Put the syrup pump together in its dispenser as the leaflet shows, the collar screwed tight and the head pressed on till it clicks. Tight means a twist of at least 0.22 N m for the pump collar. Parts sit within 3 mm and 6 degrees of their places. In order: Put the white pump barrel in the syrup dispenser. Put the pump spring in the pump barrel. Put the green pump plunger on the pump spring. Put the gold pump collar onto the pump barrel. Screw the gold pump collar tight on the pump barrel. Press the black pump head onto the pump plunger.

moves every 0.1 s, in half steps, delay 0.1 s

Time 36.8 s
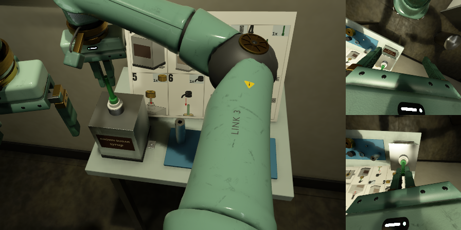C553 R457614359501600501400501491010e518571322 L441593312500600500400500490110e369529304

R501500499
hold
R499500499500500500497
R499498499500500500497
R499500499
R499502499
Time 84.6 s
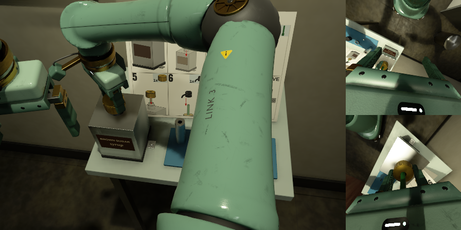C553 R457632359501600500446501584049e515555322 L441592312500600500400500490110e369529304

R501502499500534500500
R501502499500532500500
R501502499500526500500
R501502499500514500500
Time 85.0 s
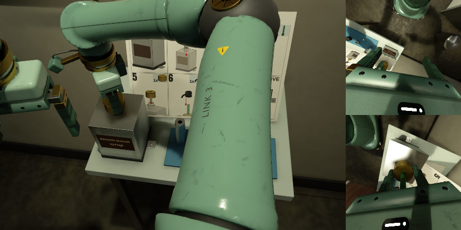C553 R457632359501600499465501594049e515553322 L441592312500600500400500490110e369529304

hold
hold
R500500500500500500531
R500498500
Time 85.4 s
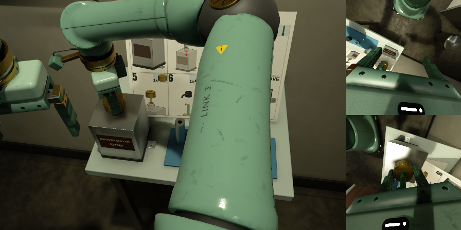C553 R457632359501600499469501595049e515553322 L441592312500600500400500490110e369529304

hold
R499496499
hold
hold
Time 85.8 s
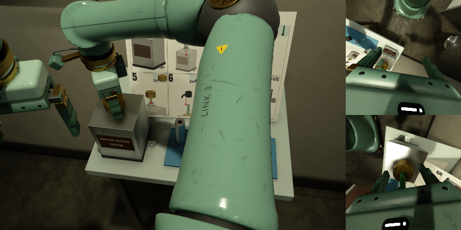C553 R457631359501600499469501595080e515553322 L441592312500600500400500490110e369529304

hold
hold
R501500499500494500500
R501500499500486500500
R501498499500476500500
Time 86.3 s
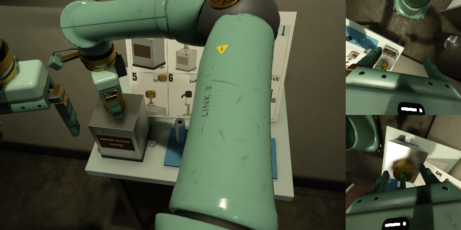C553 R457631359501600499464501593080e515554322 L441592312500600500400500490110e369529304

R500498500500468500500
R499500499500458500500
R499500499500450500500
R501500499500440500500
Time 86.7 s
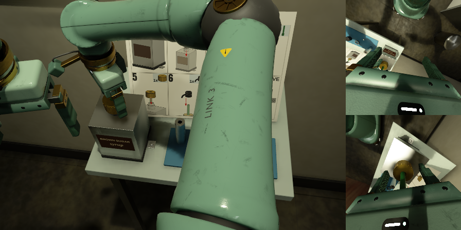C553 R457631359501600500434501575080e516556323 L441592312500600500400500490110e369529304

R501498499501432501500
R500500497500428500500
R500500500500426500500
R500500500500428500500
